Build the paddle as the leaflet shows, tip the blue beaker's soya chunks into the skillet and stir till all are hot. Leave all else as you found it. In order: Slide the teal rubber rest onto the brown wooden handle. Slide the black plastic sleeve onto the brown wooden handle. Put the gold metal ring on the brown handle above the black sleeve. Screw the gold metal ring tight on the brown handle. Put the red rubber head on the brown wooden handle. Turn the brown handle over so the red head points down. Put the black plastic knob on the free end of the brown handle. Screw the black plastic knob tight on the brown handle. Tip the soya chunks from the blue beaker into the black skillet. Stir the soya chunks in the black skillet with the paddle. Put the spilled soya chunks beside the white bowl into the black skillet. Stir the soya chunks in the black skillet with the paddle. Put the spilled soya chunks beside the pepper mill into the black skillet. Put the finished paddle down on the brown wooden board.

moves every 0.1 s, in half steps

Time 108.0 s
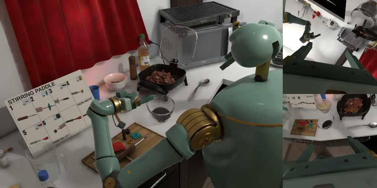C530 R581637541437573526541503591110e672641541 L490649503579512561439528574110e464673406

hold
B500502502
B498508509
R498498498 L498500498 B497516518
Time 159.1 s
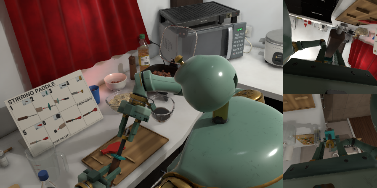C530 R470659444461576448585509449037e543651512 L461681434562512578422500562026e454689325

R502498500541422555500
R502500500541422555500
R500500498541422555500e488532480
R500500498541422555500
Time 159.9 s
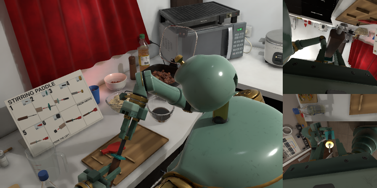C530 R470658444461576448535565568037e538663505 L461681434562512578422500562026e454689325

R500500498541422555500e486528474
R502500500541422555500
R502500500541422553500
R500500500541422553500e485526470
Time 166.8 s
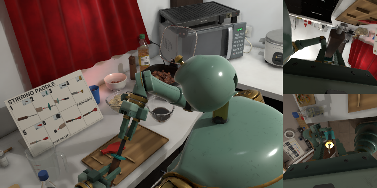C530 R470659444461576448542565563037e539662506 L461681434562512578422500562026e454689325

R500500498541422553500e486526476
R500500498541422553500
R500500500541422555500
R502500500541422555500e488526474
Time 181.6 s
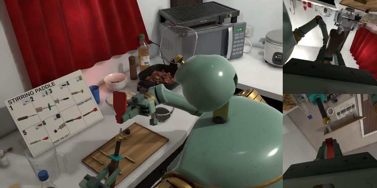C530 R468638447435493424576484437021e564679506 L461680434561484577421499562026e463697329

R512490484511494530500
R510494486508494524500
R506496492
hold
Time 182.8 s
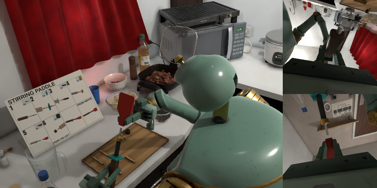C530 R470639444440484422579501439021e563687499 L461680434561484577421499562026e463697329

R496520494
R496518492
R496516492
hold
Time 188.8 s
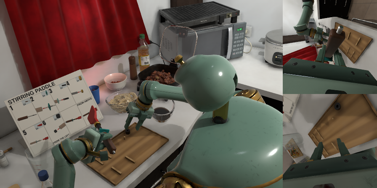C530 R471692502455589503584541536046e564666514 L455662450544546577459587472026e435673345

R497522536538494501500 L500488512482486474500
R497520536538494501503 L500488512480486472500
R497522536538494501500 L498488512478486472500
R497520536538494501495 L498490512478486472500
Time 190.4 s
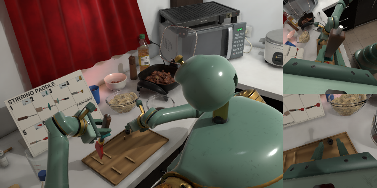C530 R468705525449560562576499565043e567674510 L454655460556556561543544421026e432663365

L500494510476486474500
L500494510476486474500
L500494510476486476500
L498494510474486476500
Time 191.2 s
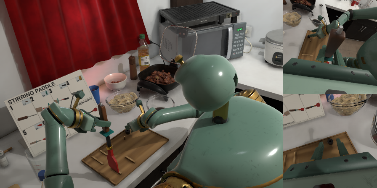C530 R468705525449560561576499565043e567674510 L454654465565557551566491426026e433658375

L500496510474488476500
L500496510474486476500
L500496510474486476500
L498496510474488476500
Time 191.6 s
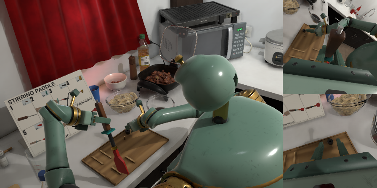C530 R468705525449560561576499565043e567674510 L453653467569556546569467436026e434655380

L500494510472488476500
L500496510472486478500
L500496510474488478500
L498496508474488476500
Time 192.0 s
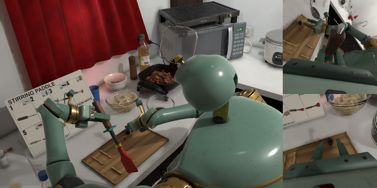C530 R468705525449560561576499565043e567674510 L453652470575552541566441454026e435652384

L498496510474488476500
L500496508476488480500
L500496508478490482500
L500496504486494488500
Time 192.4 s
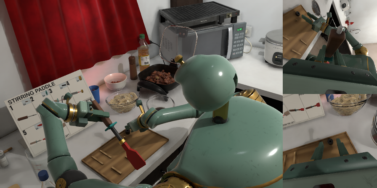C530 R468705525449560561576499565043e567674510 L453652472579548538559425471026e436650388

L500498502494498494500
hold
hold
hold
R490522510498500498500
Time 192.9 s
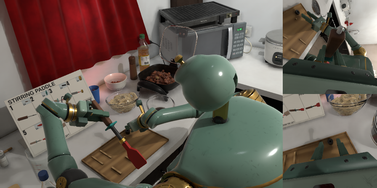C530 R468705525449560561576499565043e567674510 L453652472580548538559424472026e437650389

R480542520496502498500
R478546520 L500498498
R484538516498500500500
R488532512
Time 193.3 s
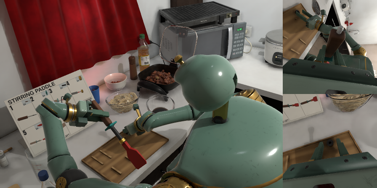C530 R463714530450562561577499564043e563675508 L453652472580548538559424472026e437650388

R490526510
R494516506
hold
hold
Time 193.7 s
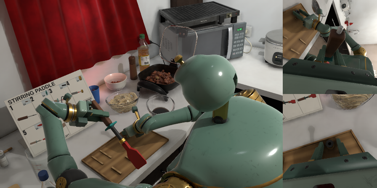C530 R462718531450562560577499564043e562676508 L453652472580548538559424472026e437650388

R502498500500500500460
R502500500500500500460
R500500500500500500466
hold
hold
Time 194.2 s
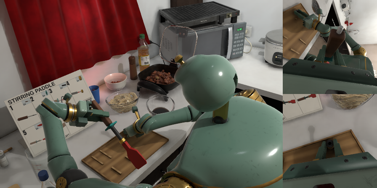C530 R462718531450562560577499564024e562676508 L453652472580548538559424472026e437650388

hold
R500470498498500502500
R498442496494502504500
R496426490486502512500
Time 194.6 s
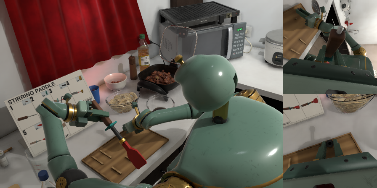C530 R461710531449563558577504564024e562674509 L453652472580548538559424472026e437650388

R492424482480504520500
R490426478476504524500
R488428478472504526500
R490428480472504526500
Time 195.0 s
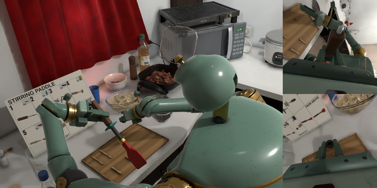C530 R459694526439562549576529558024e565671511 L453652472580548538559424472026e437650388

R490430482470506525500
R490436484468508523500
R490440486468508521500
R490444488468508521500
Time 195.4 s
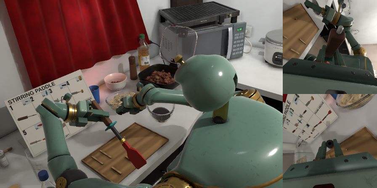C530 R457681523431561538572554544024e565668513 L453652472580548538559424472026e437650388

R490446490468510519500
R492450490466510517500
R492452492466510517500
R492454492466512515500
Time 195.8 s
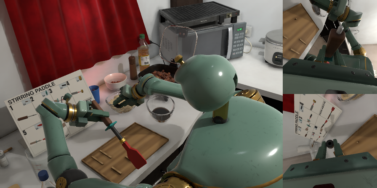C530 R455670522426560528566571522024e563666514 L453652472580548538559424472026e437650388

R492456492466512515500
R490458492466512513500
R492460494466514513500
R492462494466514513500
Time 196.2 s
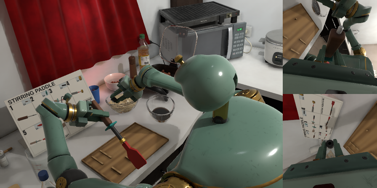C530 R453661520422559521560580496024e560663514 L453652472580548538559424472026e437650388

R492464494466514513500
R492466492466516511500
R492466492466516511500
R490468490468516511500
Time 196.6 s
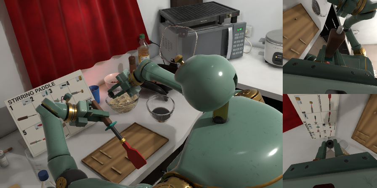C530 R451655519420558516552581472024e558662514 L453652472580548538559424472026e437650388

R490470490468516513500
R492472490468518513500
R492474490468518511500
R490474488468518511500
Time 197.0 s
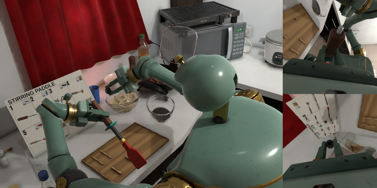C530 R449649517417554513540575447024e555661514 L453652472580548538559424472026e437650388

R490474486468518513500e482508490
R490476484468518513500
R490478482468518513500
R490476482470520515500
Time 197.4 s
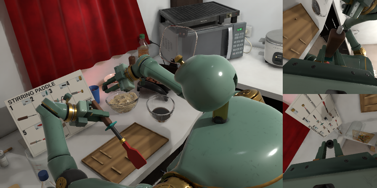C530 R446644514414549512525562425024e551662512 L453652472580548538559424472026e437650388

R490478480470520515500
R490480478470520515500
R490482476470520515500
R490482474470520515500
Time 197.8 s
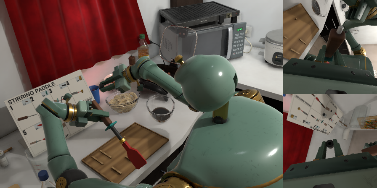C530 R443639509411542516504542409024e547665509 L453652472580548538559424472026e437650388

R490482472472520516500
R490484472472520516500
R489484468472520516500
R489486466472520518500
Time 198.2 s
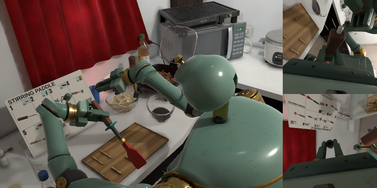C530 R441636503409535522485521403024e542668504 L453652472580548538559424472026e437650388

R489486464474522518500
R487486462474522518500
R487486460474522518500
R489488460474522520500
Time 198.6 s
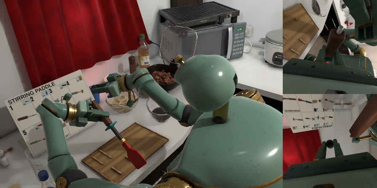C530 R438633495409527531468499405024e534673495 L453652472580548538559424472026e437650388

R489488460476522520500
R489490460476522520500
R489490460476522520500
R491492464480518516500
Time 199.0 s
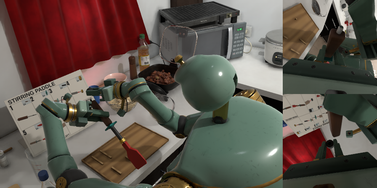C530 R435631486411520541455477414024e526678483 L453652472580548538559424472026e437650389

R495492470484514512500
R498494484490508508500
hold
hold
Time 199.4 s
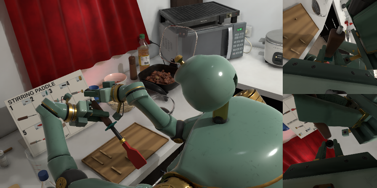C530 R435630484412518545452469418024e523679476 L453652472580548538559424472026e437650388

R502500500
R502502496
R500514490502498496500
R500524484502494496500
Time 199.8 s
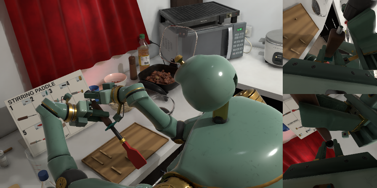C530 R435632482412519544453471417024e524680476 L453652472580548538559424472026e437650388

R504524484502494496500
R508518486
R510514488
R512510488
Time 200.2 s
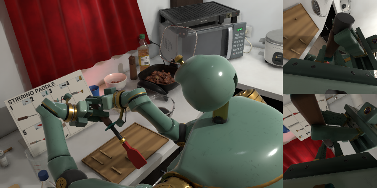C530 R436636480411520542454472416024e526683475 L453652471580547538559424472026e436650388

R508506492
hold
hold
hold
R504500492500498500515
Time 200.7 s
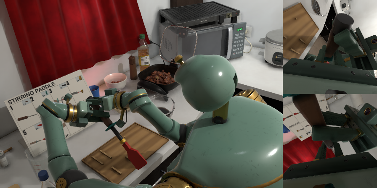C530 R436637480412519542454472416024e526683475 L453652471580548537559424472026e437650388

hold
R504500496
hold
R498486506
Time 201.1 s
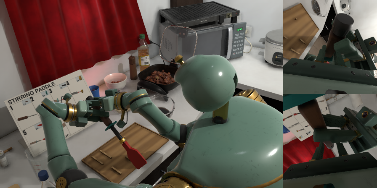C530 R437637479411519542454472416039e527684475 L453652472580548538559424472026e437650388

R492462518
R490446520502496496500
R492446512506488492500e476454524
R498454500510478490500 L498498496502500504500
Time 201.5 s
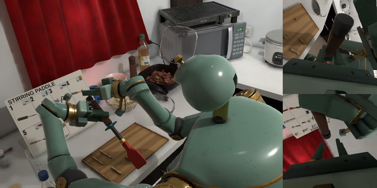C530 R434626482410522537459476412039e522676478 L452652472579548538559424472026e437650388

R504464492512472488500 L496496492504504512500
R506472484514470484500 L490492488508506518500e494492494
R506474480514470484500 L486490484512508524500
R506476480514470484504 L486492482512508526500
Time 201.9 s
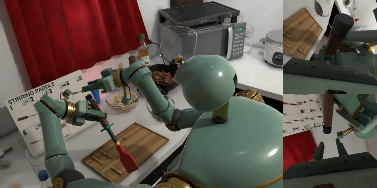C530 R435621479406530519477489403039e520669483 L450651469573556538568436464026e435648387

R508478482514468484500 L486490484512508526500
R510480482516468484500 L486490484512508526500
R508480482516470484497 L484490482512510528500
R508480482516470484500 L482490480510510528500
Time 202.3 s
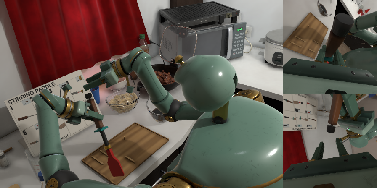C530 R437617475408540501500503400040e518660488 L446649466563567539576455453026e432645383

R508482480516470484500 L484488480510510528500
R510484482516470482500 L484488482510510528500
R512486482516472482500 L484490482510512528500
R512488482516472484500 L484488482510512528500
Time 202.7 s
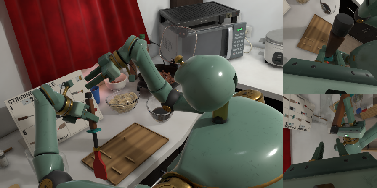C530 R439614471416553487523513404040e517650492 L442647462552575541579476444026e430640378

R512488482518470484500 L482488482511512530500
R512490482518470484504e494452504 L482488482511512530500
R512492482518472482500e494454500 L482488482508510528500
R512492482518474482500e496454500 L482488482506510528500
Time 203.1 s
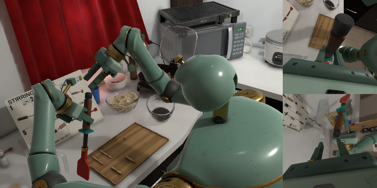C530 R441612467428565478545521413044e516640493 L438645458538582543577498436026e428636373

R514494482518474482497e496450500 L482488480507512530500
R514498482520474482500 L486488482506512528500
R516500482520474482500 L488490486506508522500
R516502482520474480500 L492492490504506514500
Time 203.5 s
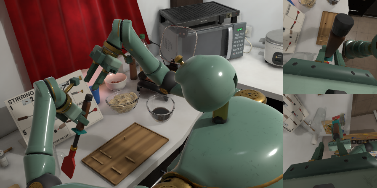C530 R443612464440577476562525426041e516629493 L435643456526586545571514431026e426633369

R514504482520476480500
R514504484518478482500e506456496
R512504488514482486504e506462498
R508502492508490490500e502474496 L502498500
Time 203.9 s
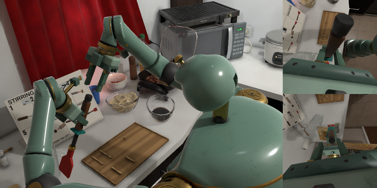C530 R446613461455587478577524440045e516620492 L434643455525586545570516430026e426633368

R504502496504496496497e500488498
hold
hold
hold
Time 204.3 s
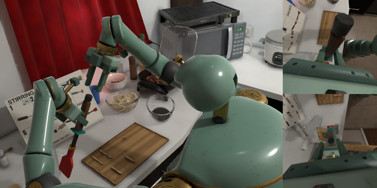C530 R446614460458588479578524442042e516618491 L434643455525586545570516430026e426633368

hold
hold
R494510488500500498500
R486520478502500496500
R482524478
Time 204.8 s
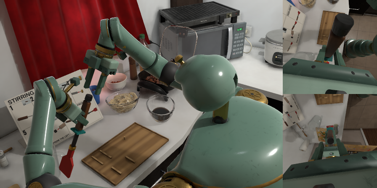C530 R445616458459589479579523442042e515619490 L434643455525586545570516430026e426633368

R484524482
R488524488502500500500
R490522492
R494514496
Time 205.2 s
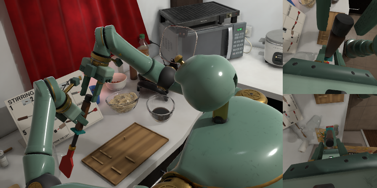C530 R441621456459589480579523443042e513622487 L434643455525586545570516430026e426633368

hold
hold
R502498500500500500460
R502500500500500500460
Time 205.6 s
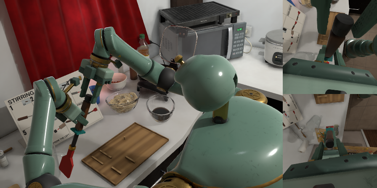C530 R441622456459589480579523443027e512623487 L434643455525586545570516430026e426633368

R502500500500500500473
hold
R502500500
hold
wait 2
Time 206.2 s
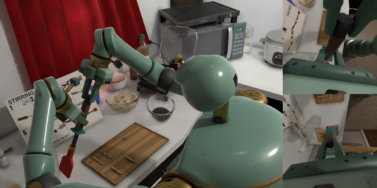C530 R441622456459589480579523443024e513623487 L434643455525586544570516430026e426633368

R500500498482542490500e504494504
R500500498462582481500
R502498498456596477500
R502498498456596477500e514478514
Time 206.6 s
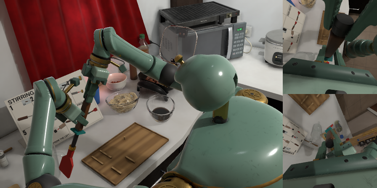C530 R441622456459589480535495406024e515620490 L434643455525586545570516430026e426633368

R502498498454598477500
R502500498454598477500
R502498496456596477500
R504498496456596477500
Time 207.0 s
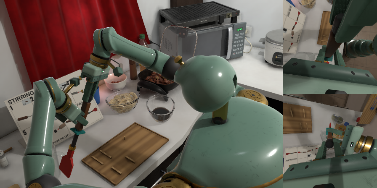C530 R441622456459589480461464415024e518614492 L434643455525586545569516430026e426633368

R502498496454598477500e514480508
R502500496454598477500
R502500494454596477500
R502498494458590479515
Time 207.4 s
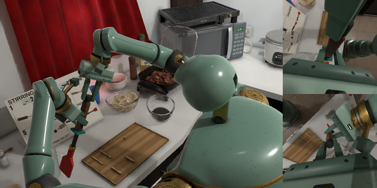C530 R441622456459589480413456479024e522609494 L434643455525586545570516430026e426633368

R502498494472558486513
R502498496490518496500
R502498500514468508500
R502500500534428517500
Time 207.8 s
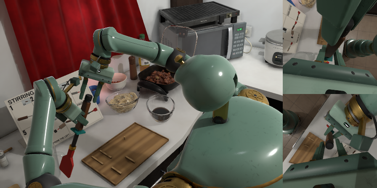C530 R441622456459589480413456479037e523607494 L434643455525586545570516430026e426633368

R500500500542410521500
R500500500542408523500
R502500500542408523500e482532494
R502498498544408521500
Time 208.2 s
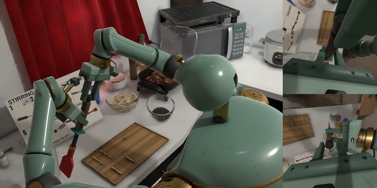C530 R441622456459589480458462418037e519613493 L434643455525586545570516430026e426633368

R502498498544408521500 L500498500500500502500
R502500500542408521500
R500500500542408521500e484526486
R500500500542408523500
